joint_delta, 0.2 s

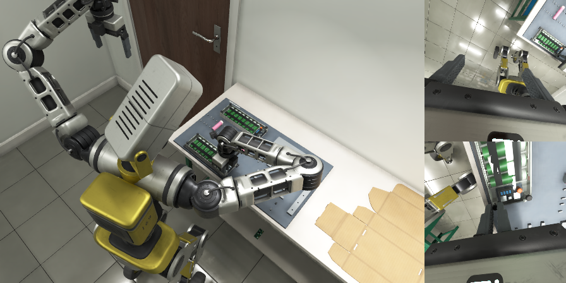R joints 99 52 -109 134 -95 77 7, 307 -171 58, 0 0 -100, 96 -27 0, 9. L joints 163 44 -126 84 -44 116 -145, 343 283 448, 0 0 -100, 0 -100 0, 110. Torso joints 373. Base. Camera -281 -384 1076, 54 25 -80, 44 -90 2

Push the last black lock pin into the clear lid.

R497499499499496499501491 B500500500
